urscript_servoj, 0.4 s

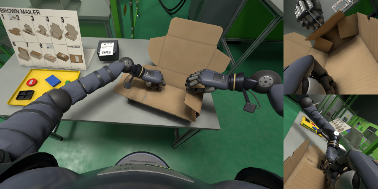R joints 11 65 -20 120 106 -48 -48, 424 -186 930, 14 38 -91, 32 85 41, 0, tips 17 53 116, 21 59 123, 4 62 123, -13 64 122, -28 66 109. L joints 49 20 -65 76 104 -53 -68, 502 -65 812, -3 -38 -92, 9 92 -38, 0, tips 21 -44 80, 17 -51 125, 6 -44 74, -10 -40 66, -22 -39 60. Torso joints 678. Camera 117 6 1375, 53 3 -85, 6 -100 0
servoj([0.1961, 1.1329, -0.3440, 2.0990, 1.8522, -0.8357, -0.8338]) # right
rq_move(255) # right
set_thumb([0.017, 0.053, 0.116]) # right
set_index([0.021, 0.059, 0.123]) # right
set_middle([0.004, 0.062, 0.123]) # right
set_ring([-0.013, 0.064, 0.122]) # right
set_little([-0.028, 0.066, 0.109]) # right
servoj([0.8550, 0.3502, -1.1351, 1.3193, 1.8173, -0.9253, -1.1818]) # left
rq_move(255) # left
set_thumb([0.021, -0.044, 0.080]) # left
set_index([0.017, -0.051, 0.125]) # left
set_middle([0.006, -0.044, 0.074]) # left
set_ring([-0.010, -0.040, 0.066]) # left
set_little([-0.022, -0.039, 0.060]) # left
set_torso([0.678])

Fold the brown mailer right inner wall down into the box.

servoj([0.4157, 1.1314, -0.4819, 2.1327, 1.6490, -1.0140, -0.5687]) # right
set_index([0.020, 0.053, 0.121]) # right
set_middle([0.005, 0.061, 0.123]) # right
servoj([0.8503, 0.3397, -1.1435, 1.3013, 1.8105, -0.9254, -1.1891]) # left
set_thumb([0.022, -0.044, 0.080]) # left
set_index([0.016, -0.056, 0.126]) # left
set_little([-0.022, -0.039, 0.061]) # left
